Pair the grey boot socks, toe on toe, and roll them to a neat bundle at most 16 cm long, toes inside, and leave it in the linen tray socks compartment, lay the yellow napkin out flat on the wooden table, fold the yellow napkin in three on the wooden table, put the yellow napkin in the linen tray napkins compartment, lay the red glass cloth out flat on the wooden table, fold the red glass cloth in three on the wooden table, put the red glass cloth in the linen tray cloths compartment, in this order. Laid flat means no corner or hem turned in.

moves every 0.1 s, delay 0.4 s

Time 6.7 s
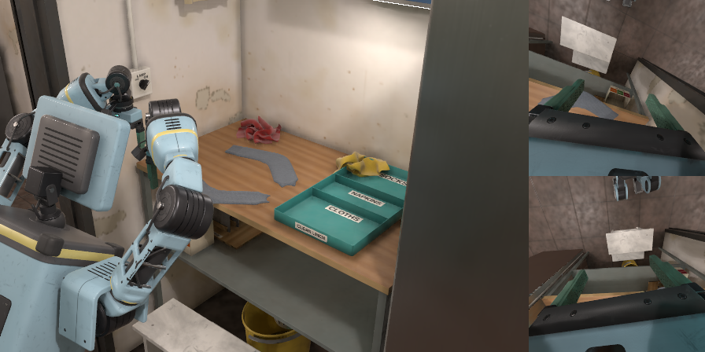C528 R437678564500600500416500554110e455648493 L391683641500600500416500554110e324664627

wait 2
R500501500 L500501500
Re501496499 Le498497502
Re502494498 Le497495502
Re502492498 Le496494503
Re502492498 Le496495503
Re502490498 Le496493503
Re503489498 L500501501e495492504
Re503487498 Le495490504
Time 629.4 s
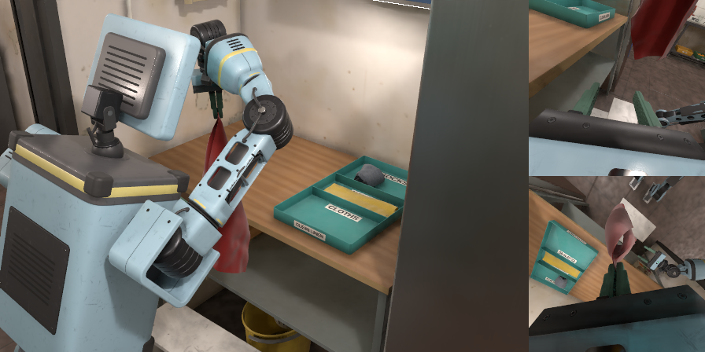C528 R465639598506600507402508480002e498616533 L435740634581536453450500414060e320701636

hold
hold
hold
hold
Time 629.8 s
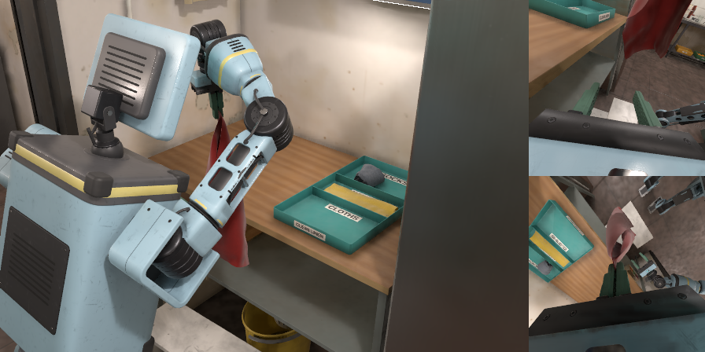C528 R465639598506600507409509459002e499617534 L435740634581536453450500414060e320701636

hold
hold
hold
hold
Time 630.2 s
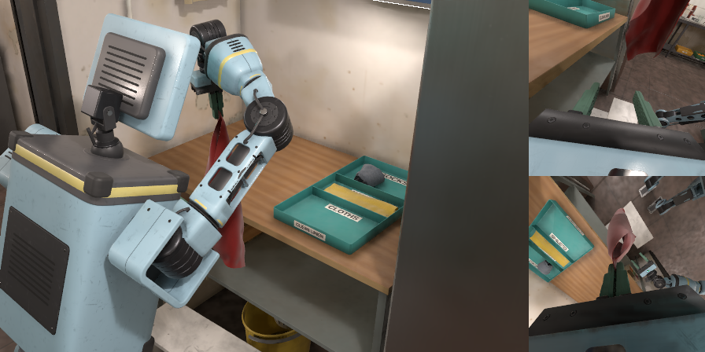C528 R465639598507600507409509459002e498617534 L435740634581536453450500414060e320701636

hold
hold
hold
hold
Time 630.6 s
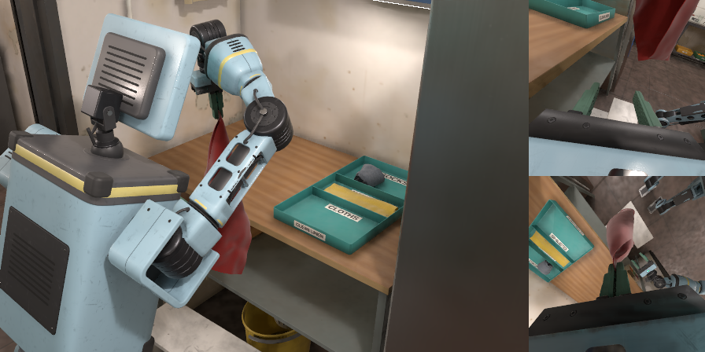C528 R465639598507600507409509459002e498617534 L435740634581536453450500414060e320701636

hold
hold
hold
hold
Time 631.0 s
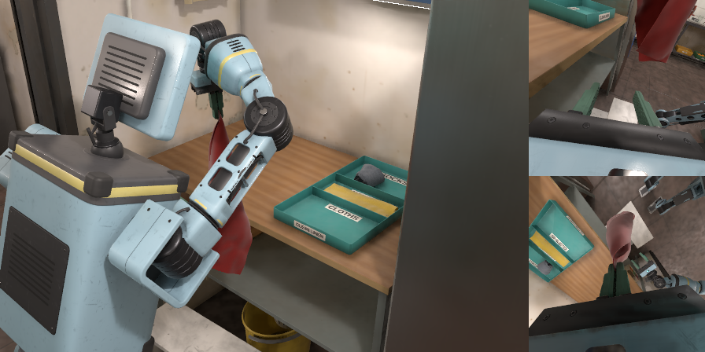C528 R465639598507600507409509459002e498617534 L435740634581536453450500414060e320701636

hold
hold
hold
hold
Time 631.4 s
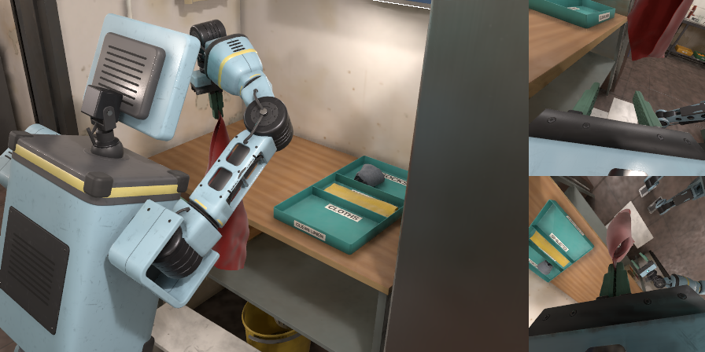C528 R465639598507600507409509459002e498617534 L435740634581536453450500414060e320701636

hold
hold
hold
hold
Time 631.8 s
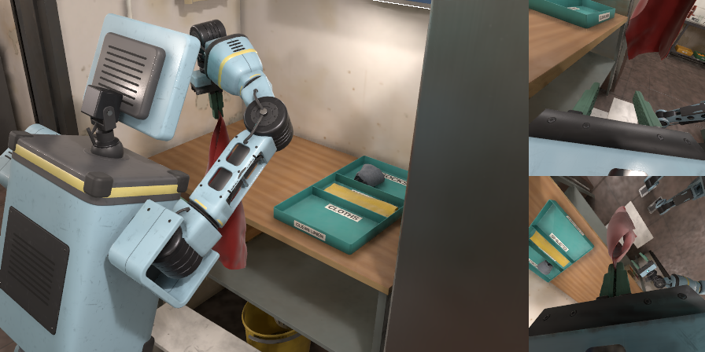C528 R465639598507600507409509459002e498617534 L435740634581536453450500414060e320701636

hold
hold
hold
hold
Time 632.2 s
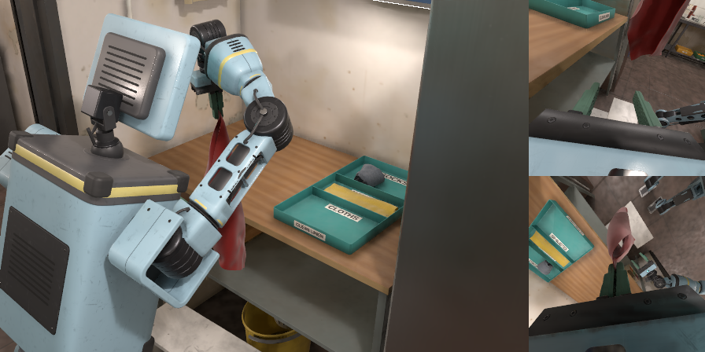C528 R465639598507600507409509459002e498617534 L435740634581536453450500414060e320701636

hold
hold
hold
hold
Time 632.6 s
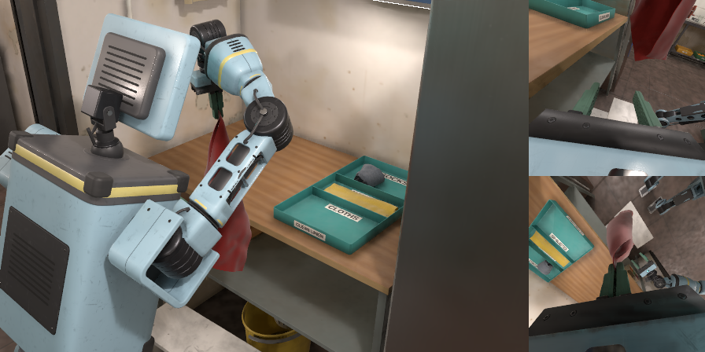C528 R465639598507600507409509459002e498617534 L435740634581536453450500414060e320701636

hold
hold
hold
hold
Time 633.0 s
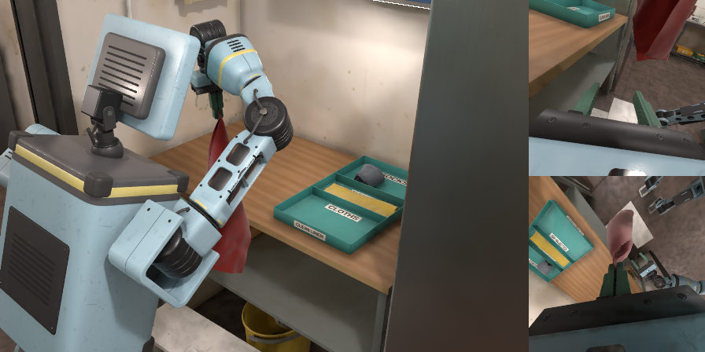C528 R465639598507600507409509459002e498617534 L435740634581536453450500414060e320701636

hold
hold
hold
hold
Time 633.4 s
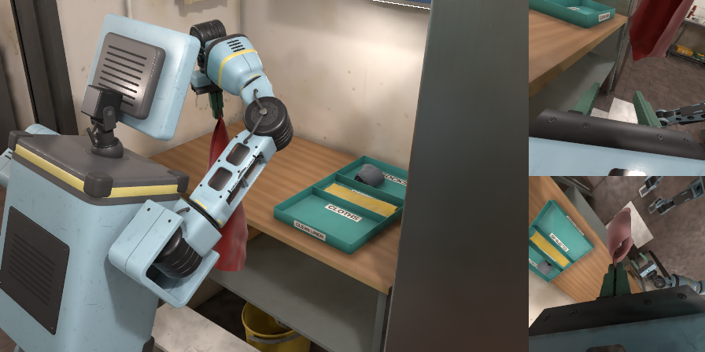C528 R465639598507600507409509459002e498617534 L435740634581536453450500414060e320701636

hold
hold
hold
hold
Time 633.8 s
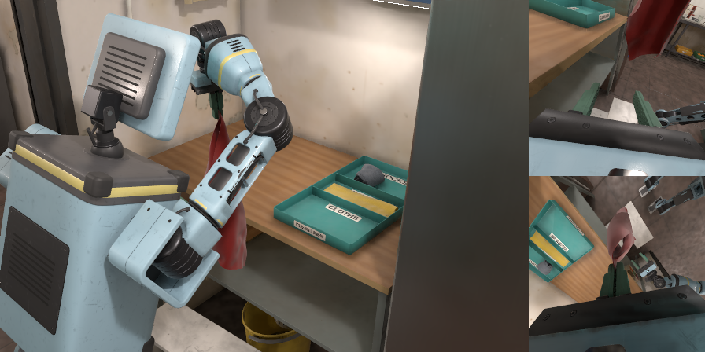C528 R465639598507600507409509459002e498617534 L435740634581536453450500414060e320701636

hold
hold
hold
hold
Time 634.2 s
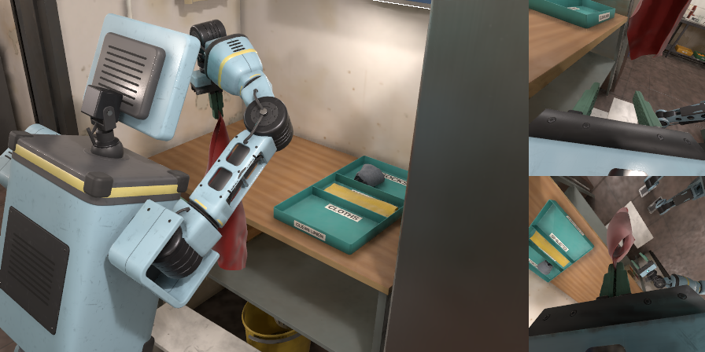C528 R465639598507600507409509459002e498617534 L435740634581536453450500414060e320701636

hold
hold
hold
hold
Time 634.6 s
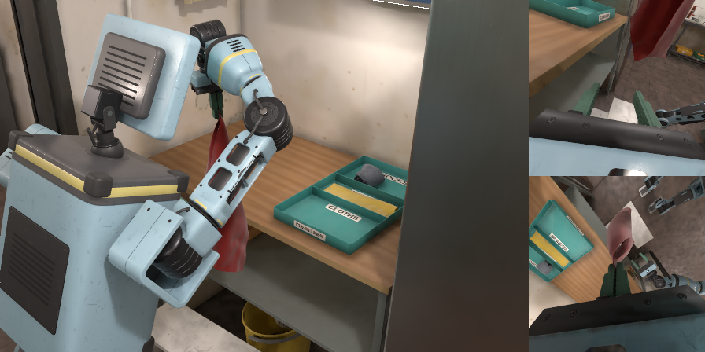C528 R465639598507600507409509459002e498617534 L435740634581536453450500414060e320701636

hold
hold
hold
hold
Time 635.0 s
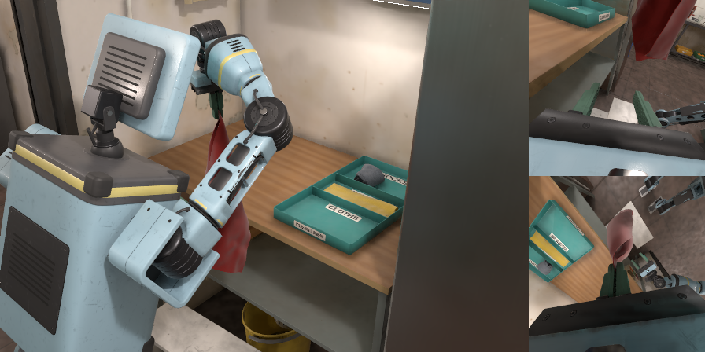C528 R465639598507600507409509459002e498617534 L435740634581536453450500414060e320701636

hold
hold
hold
hold
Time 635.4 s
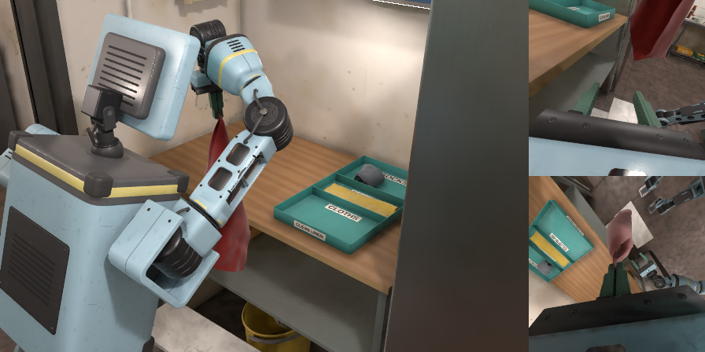C528 R465639598507600507409509459002e498617534 L435740634581536453450500414060e320701636

hold
hold
hold
hold
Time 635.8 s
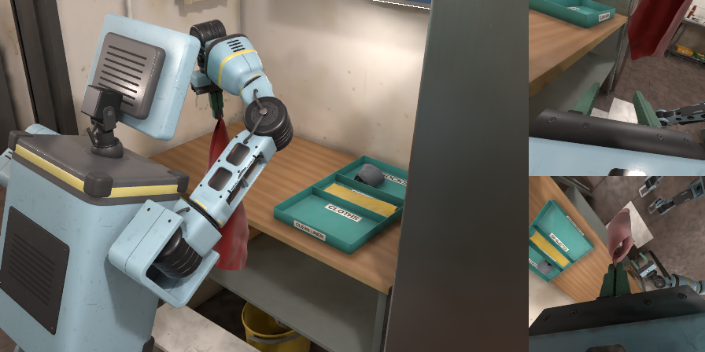C528 R465639598507600507409509459002e498617534 L435740634581536453450500414060e320701636

hold
hold
hold
hold
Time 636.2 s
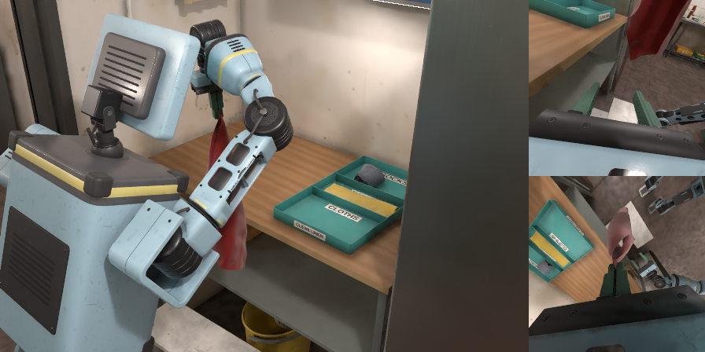C528 R465639598507600507409509459002e498617534 L435740634581536453450500414060e320701636

hold
hold
hold
hold
hold
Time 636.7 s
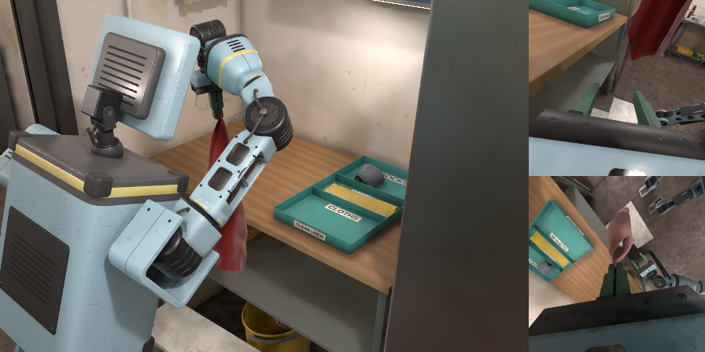C528 R465639598507600507409509459002e498617534 L435740634581536453450500414060e320701636

hold
hold
hold
hold
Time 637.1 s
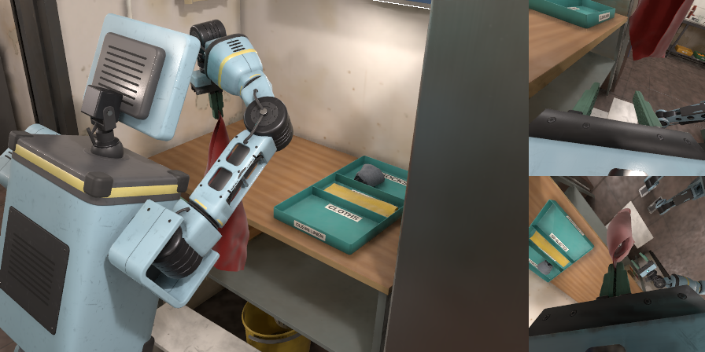C528 R465639598507600507409509459002e498617534 L435740634581536453450500414060e320701636

hold
L502495496500503499500
L504491491499506499503
L507487485498508498500
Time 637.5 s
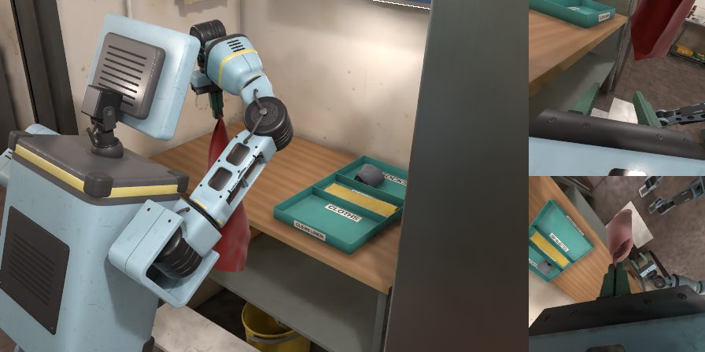C528 R465639598507600507409509459002e498617534 L435740634581536453450500414060e320701636

L509485480497510497494
L512485475496513497500
L514487471496514497492
L515491468497514496500
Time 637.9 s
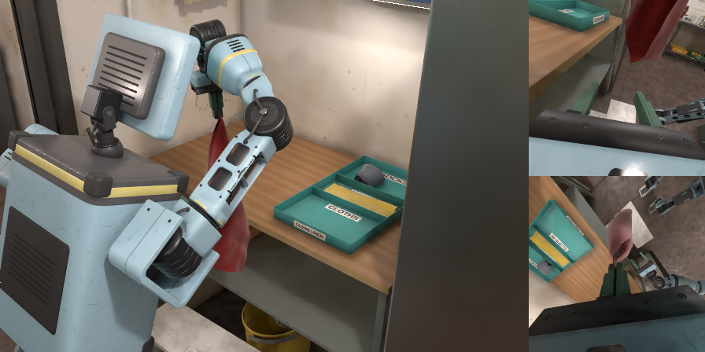C528 R465639598507600507409509459002e498617534 L436737631578535448445500417063e321701636

L515495467497514496497
L517500464497513497500
L518504463497510497497
L518507465498507498500
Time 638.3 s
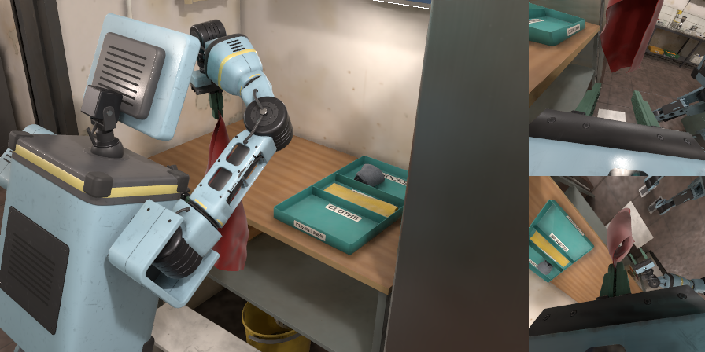C528 R465639598507600507409509459002e498617534 L442731620568528432430499429055e329705638

L517507469499504499500
L515505477
L511504484
L506502492500500500500
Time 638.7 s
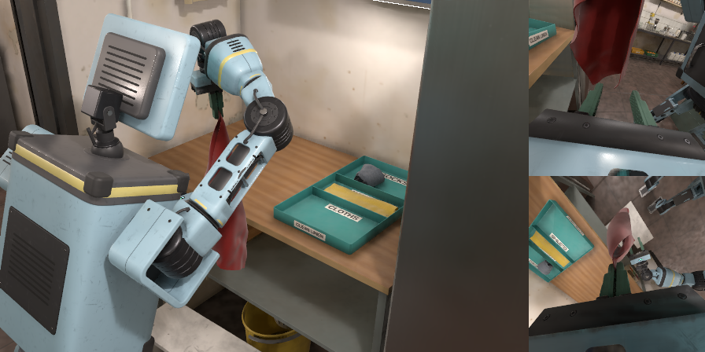C528 R465639598507600507409509459002e498617534 L449732604557521420418500442049e341712637

L501501498500500500503
hold
hold
L500500500500500500496
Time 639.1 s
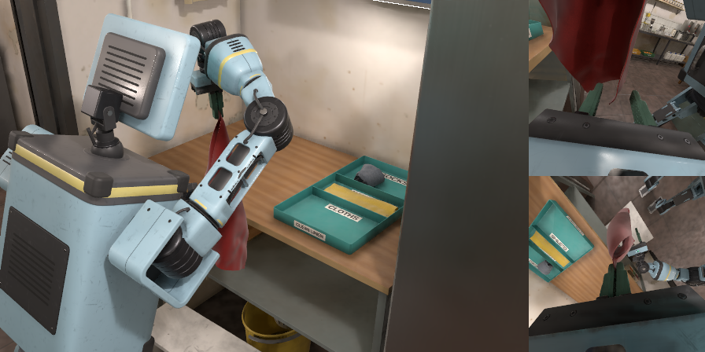C528 R465639598507600507409509459002e498617534 L455734595555521419417500444049e348716635

hold
hold
hold
hold
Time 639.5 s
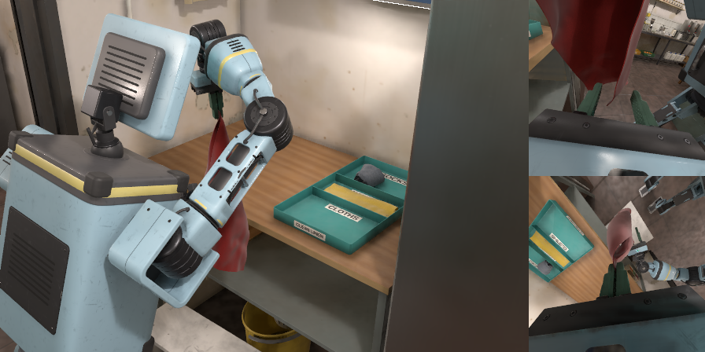C528 R465639598507600507409509459002e498617534 L455734595555521419417500444052e348717635

L501499506500500500476
L502499511500500500460
L502499508500500500466
L501500503
hold
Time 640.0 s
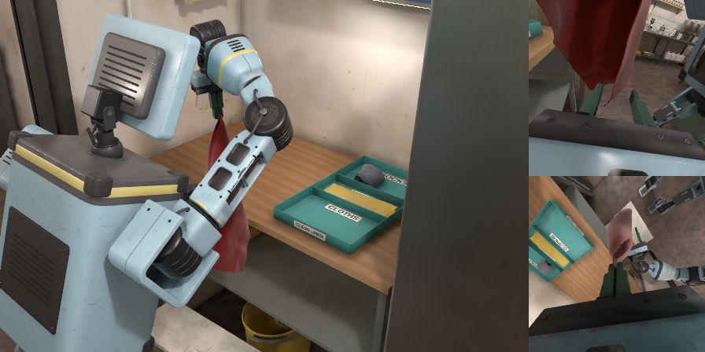C528 R465639598507600507409509459002e498617534 L455734595555521419417500444048e348717635

hold
hold
hold
hold
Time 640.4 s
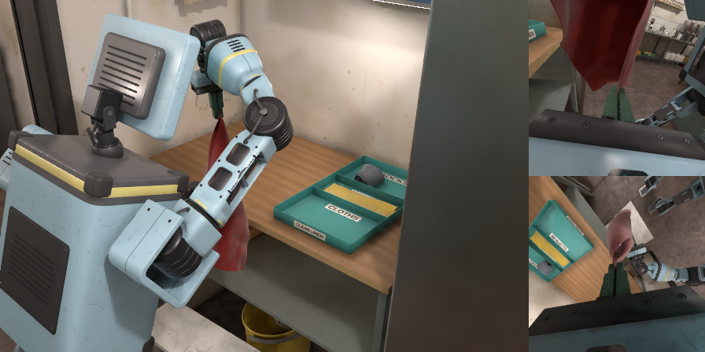C528 R465639598507600507409509459002e498617534 L456734598555521419417500444002e349716635

hold
hold
hold
hold
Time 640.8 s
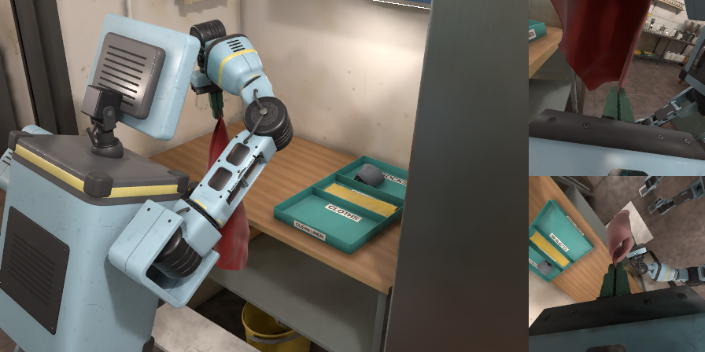C528 R465639598507600507409509459002e498617534 L456734598555521419417500444002e349716635

hold
hold
hold
hold
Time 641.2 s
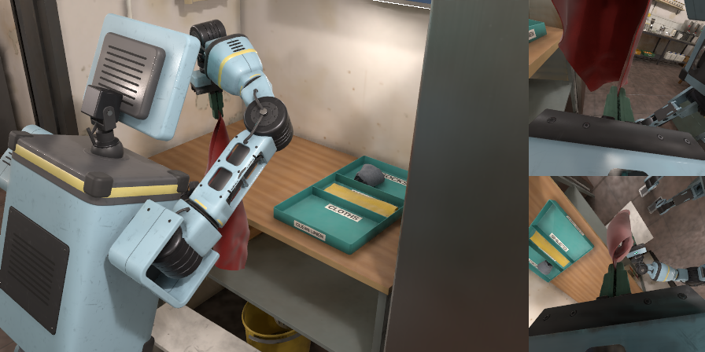C528 R465639598507600507409509459002e498617534 L456734598555521419417500444002e349716635

hold
hold
hold
hold
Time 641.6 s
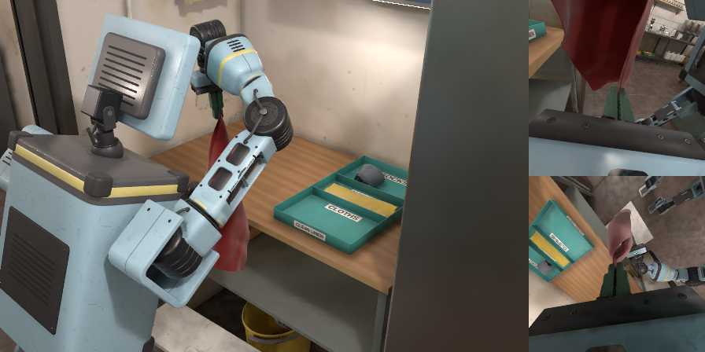C528 R465639598507600507409509459002e498617534 L456734598555521419417500444002e349716635

R500500500500503500500 L498499502501499500500
R500500500501506501500 L496497505503498500500
R500500500501510501500 L494495509505497500500e489488508
R500500500501513501500 L492494512507496501500
R500500501501515501500 L490492514508496501500
R500500501502517501500 L490490516508495500500
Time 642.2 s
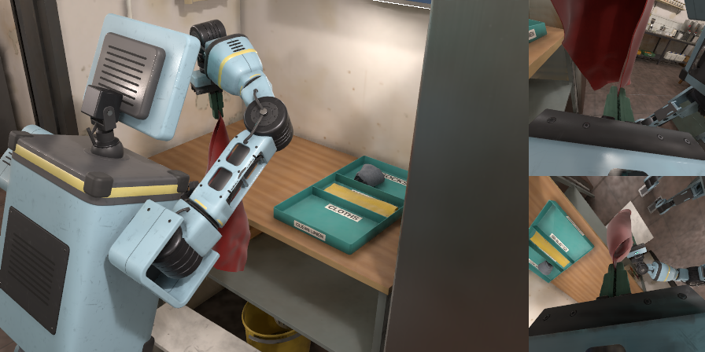C528 R465639598507600507408509461002e498617534 L455734598555521419417500444002e349716635

R500499500502518501500 L490490516508495500500
R501499500502518501500e498494495 L489490516509495501500
R501500501501518501500 L490489516509495501500
R501500501501518501500 L490488516509495500500
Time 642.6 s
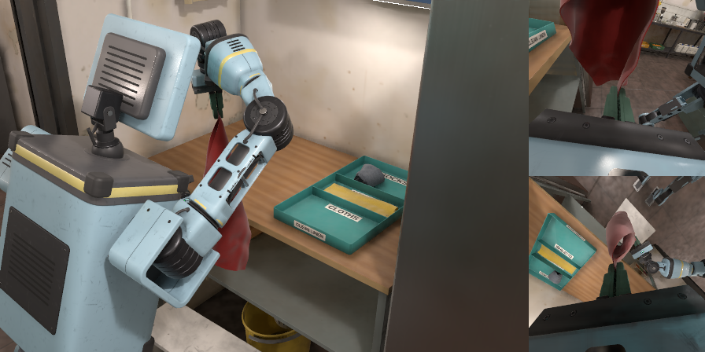C528 R465639598506599508403508478002e498617534 L452731603559530425421505440002e343710639

R501500501502518501500 L491487517509495500500
R501500501502518501500 L490487517508495501500
R501500501502518501500 L491487517508495501500
R501500502502518501500 L491487517509495500500
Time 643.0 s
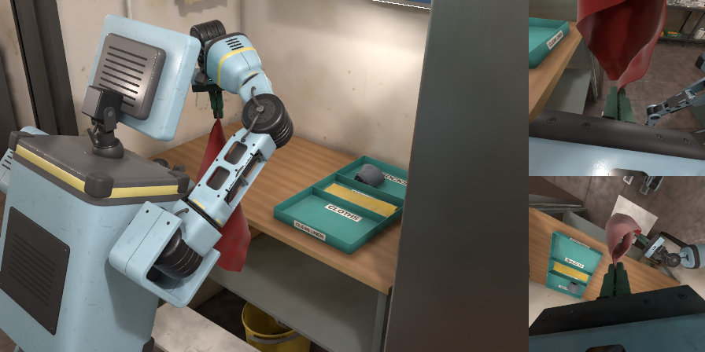C528 R466639598507599508400507506002e498615532 L447726610564540434425513435002e335703641

R502500502503518501500 L491485518509495500500
R502500502503517501500 L490484518508495500500
R502500503503517501500e499494495 L491484518508495501500
R503500504503518501500 L492483518508495501500
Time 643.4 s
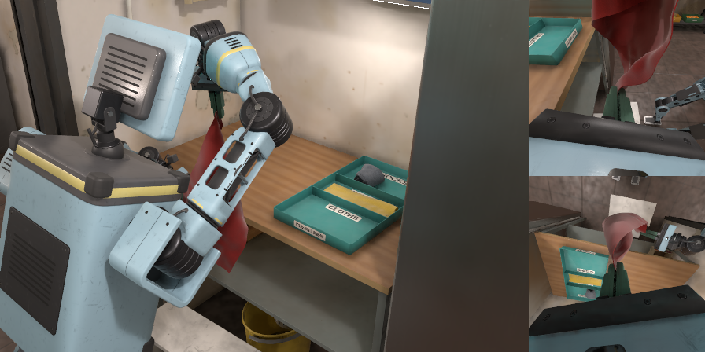C528 R466639599508599509406505533002e497614531 L443721617568548445430521431002e329695643

R504500504504518501500 L492482518508495500500
R505502504503518502500 L491483518508495500500
R504500504503517501500 L492481519509495500500
R504500505504517501500 L492481519509495501500
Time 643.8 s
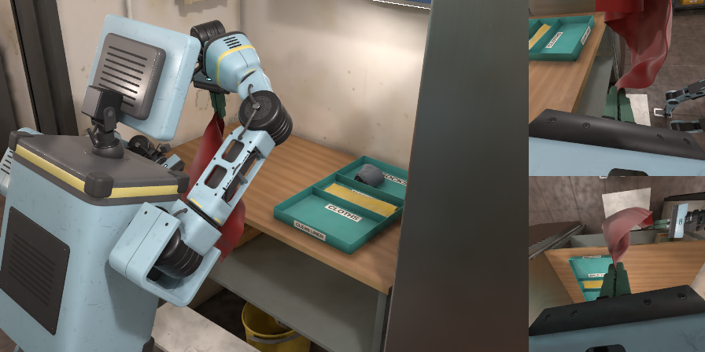C528 R467639599509599511416502554002e497612530 L439715624572554456435528430002e323688643

R504500505504518501500 L492482520509495501500
R505500505503518501500 L493481520508495500500
R505500506504517501500 L494481520508495500500
R505501507505517501500 L494482520508495501500
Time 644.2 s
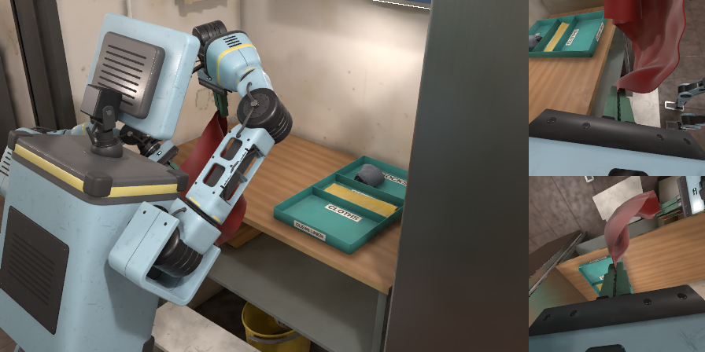C528 R469639601511599513436497577002e496611530 L435706633574560470441538429002e318681642

R506502507506517501500e498496496 L495481521508495501500
R507503507506517501500 L495481521508495500500
R507502507507517501500 L495481521508495500500
R508502509507516501500 L495480522508495500500
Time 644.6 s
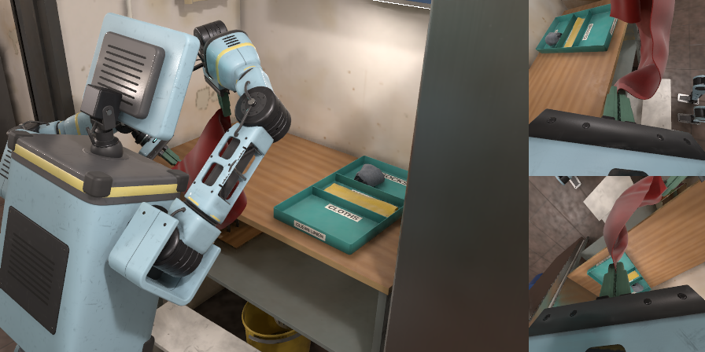C528 R471639604513598516459491591002e495610529 L432698642575563483446546430002e315676642

R509504510506516501500 L496481522508496501500
R510505511506517501500 L497481523508496501500
R511505512507517501500 L497481524508495500500
R511504512507517501500 L497481525508495500500
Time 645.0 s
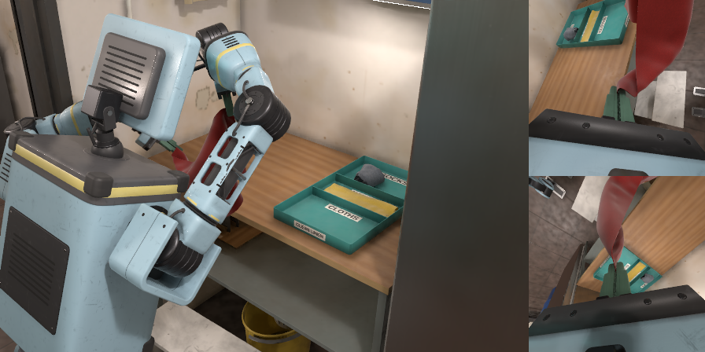C528 R474640607516596521484482597002e495609528 L430689651576565497450554432002e314674642

R512504513507516501500 L497481526508495500500
R513506515508515500500 L498483528508495501500
R515507518510514499500 L499482531509495501500e508494505
R517509520513512498500e501500499 L500481534510494500500
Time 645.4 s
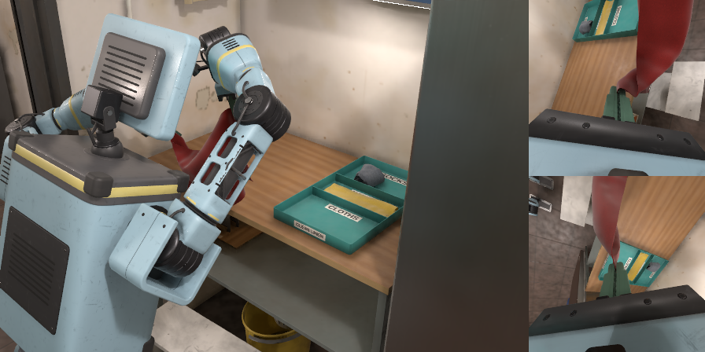C528 R478642612520595525509472596002e495609528 L428681661575566510454562436002e316672642

R519511523514511497500 L501480537511493500500
R521510525515511496500 L503480538511493500500
R524515528514510497500 L504485540510494501500
R526513531515510496500 L505485542510494501500
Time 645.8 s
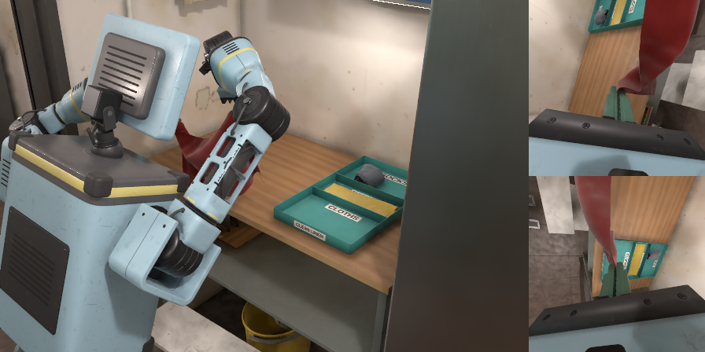C528 R483644617526592530528463589002e495610530 L427674672573565521457568440002e319670644

R526513532515509496500 L507489543510494500500
R526513532515507495500 L509494543510494500500
R528513534515503493500 L511497544509495500500
R529513536515500492500 L513498544508495500500
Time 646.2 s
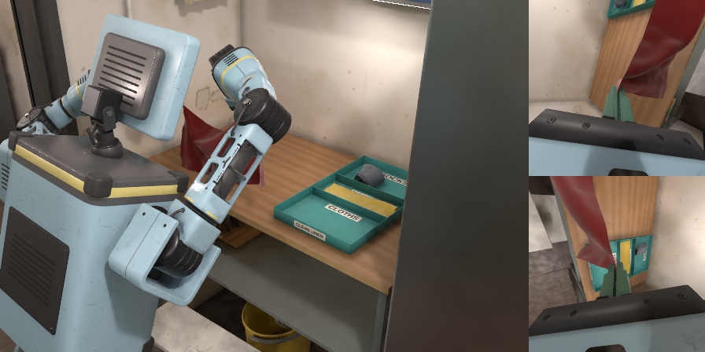C528 R493650630537582544541443571002e495612532 L428665690569560539462577448002e325668647

R527512534513498492500e500516514 L513499541507496500500
R524510530511498493500 L513500535506497500500
R518507523509499495500 L510500526504498500500
R513506516506499496500 L508501518503498500500
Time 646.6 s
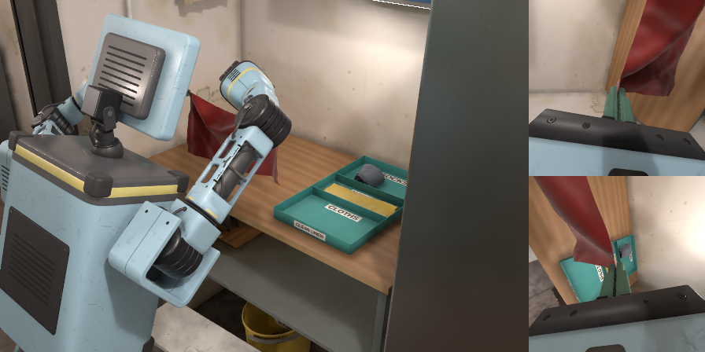C528 R504656644548567557543426552002e496618538 L431661709565555553466583456002e335668650

R507502508 L504500509
R502501503501500499500
L500499500
hold
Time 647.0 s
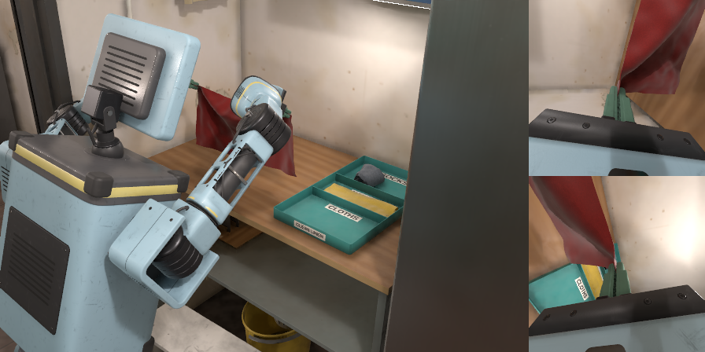C528 R515661657552553567535415540002e496625544 L436661725562551560467586462002e346668652

hold
hold
hold
hold
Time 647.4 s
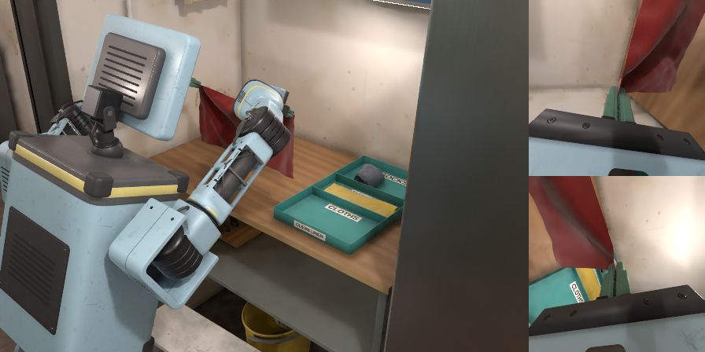C528 R516661659553550569533413537002e495627545 L437661727561550561467587463002e348667652

hold
hold
hold
hold
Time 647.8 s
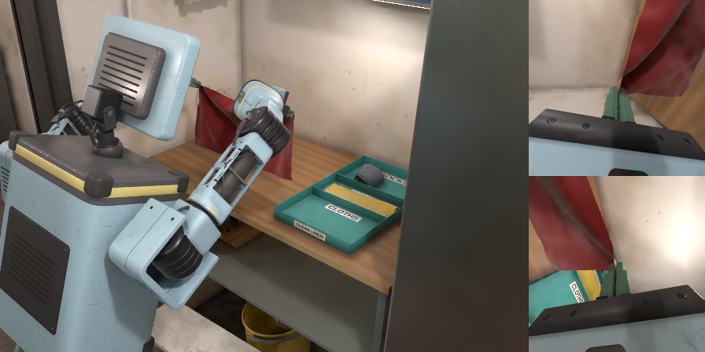C528 R516661659553550569533413537002e495627545 L438661727562550561467587463002e348667652

hold
hold
hold
hold
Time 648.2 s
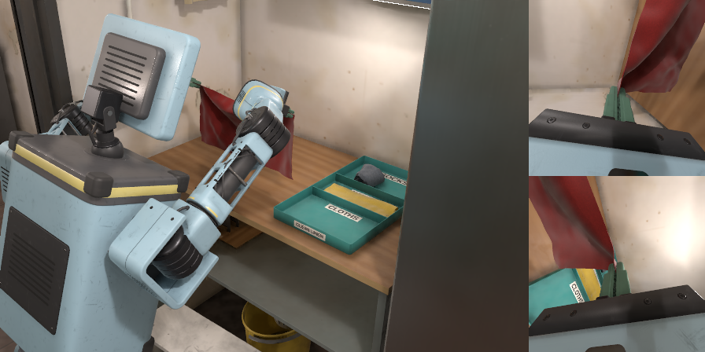C528 R516661659553550569533413537002e495627545 L438661727562550561467587463002e348668652

hold
hold
hold
hold
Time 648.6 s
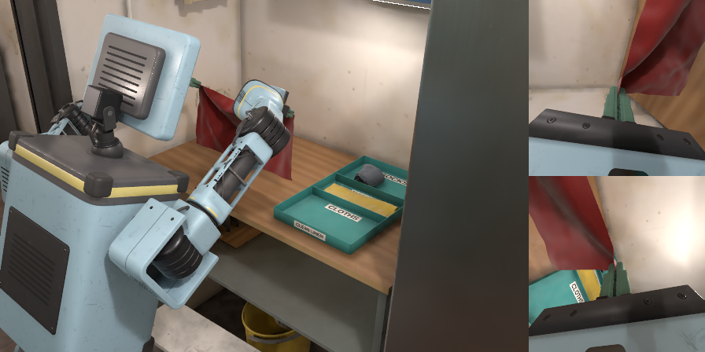C528 R516661659553550569533413537002e495627545 L438661727562550561467587463002e348668652

hold
hold
hold
hold
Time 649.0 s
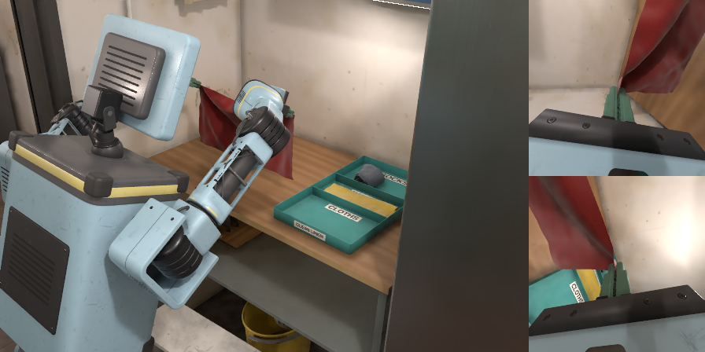C528 R516661659553550569533413537002e495627545 L438661727562550561467587463002e348668652

hold
hold
hold
hold
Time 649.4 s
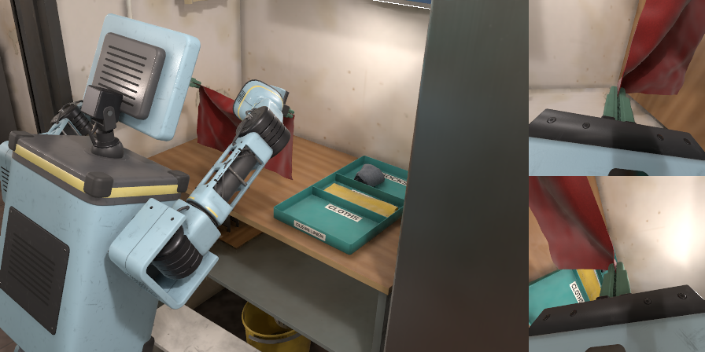C528 R516661659553550569533413537002e495627545 L438661727562550561467587463002e348668652

hold
hold
hold
hold
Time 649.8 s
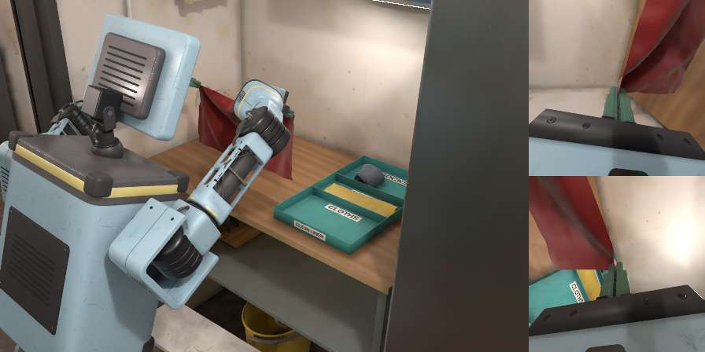C528 R516661659553550569533413537002e495627545 L438661727562550561467587463002e348668652

hold
hold
hold
hold
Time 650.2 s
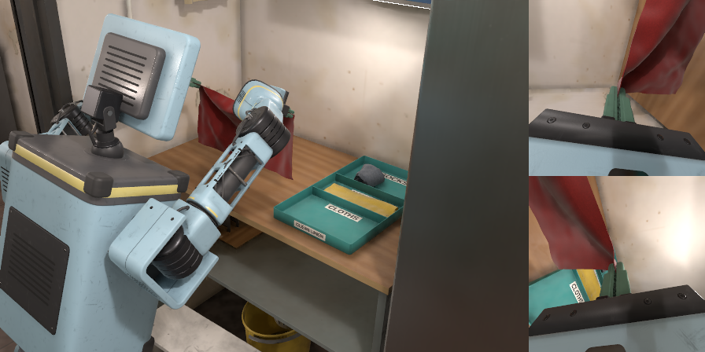C528 R516661659553550569533413537002e495627545 L438661727562550561467587463002e348668652

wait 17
R503500503501499499500 L502501505501500499500
R506501508503499499500 L505502511502501498500
R510504514504498498500 L509504517503501497500
R513506517506497497500 L511505521504500496500
R516509519507496496500 L514508524506500495500
